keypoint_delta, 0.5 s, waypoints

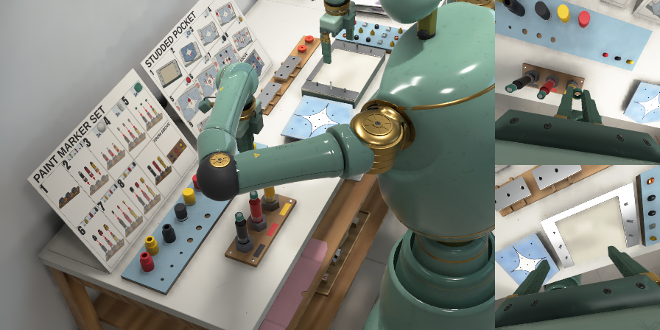R 112 1236 1710, 0 100 0, 58 0 81, 110. L -138 1208 1294, -1 100 0, 44 0 90, 17. Base. Camera 1379, -8 69 72, 99 11 0

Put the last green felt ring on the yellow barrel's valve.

R500500500500500500500500500 L540520471494501482510501514 B500500500
